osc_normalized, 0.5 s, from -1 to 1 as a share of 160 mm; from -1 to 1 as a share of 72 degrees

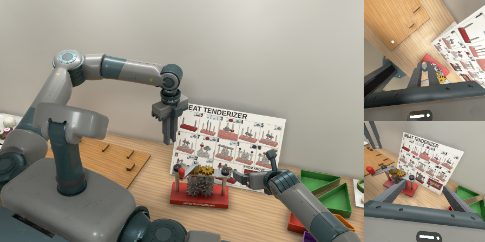R 609 -273 227, 65 53 -54, 63 -78 0, 128. L 603 58 241, 0 0 -100, 94 -34 0, 18. Base. Camera -460 -565 1169, 73 39 -57, 49 -87 2

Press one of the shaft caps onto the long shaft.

[0.000, -0.002, 0.000, 0.000, 0.000, 0.000, -1.00, 0.020, -0.446, -0.036, 0.000, 0.000, 0.000, 1.00, 0.000, 0.000, 0.000]
